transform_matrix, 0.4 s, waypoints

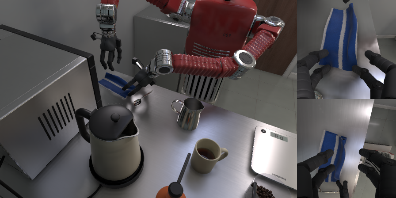R 540 -386 85, 0 0 -100, -99 -15 0, 51, tips 19 -33 146, 18 33 146, -18 33 146, -18 -33 147. L 575 -252 26, -4 -62 -79, -100 7 0, 73, tips 18 45 147, 18 -45 147, -18 -42 147, -18 20 146. Camera 1174 105 609, -66 -30 -69, -45 89 4
right matrix: 0.154 -0.988 -0.004 0.540 -0.988 -0.154 0.000 -0.386 0.000 0.004 -1.000 0.085; gripper: 0.051; thumb: 0.019 -0.033 0.146; index: 0.018 0.033 0.146; middle: -0.018 0.033 0.146; ring: -0.018 -0.033 0.147
left matrix: -0.055 -0.998 -0.042 0.575 -0.783 0.069 -0.618 -0.252 0.619 -0.001 -0.785 0.026; gripper: 0.073; thumb: 0.018 0.045 0.147; index: 0.018 -0.045 0.147; middle: -0.018 -0.042 0.147; ring: -0.018 0.020 0.146

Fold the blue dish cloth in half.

right matrix: 0.154 -0.988 -0.004 0.542 -0.988 -0.154 0.000 -0.385 -0.001 0.004 -1.000 0.084; thumb: 0.019 -0.034 0.147; index: 0.018 0.034 0.146; middle: -0.018 0.033 0.147; ring: -0.018 -0.034 0.146
left matrix: -0.047 -0.998 -0.040 0.575 -0.787 0.061 -0.613 -0.248 0.615 0.003 -0.789 0.032; gripper: 0.074; middle: -0.018 -0.045 0.147; ring: -0.018 0.030 0.149
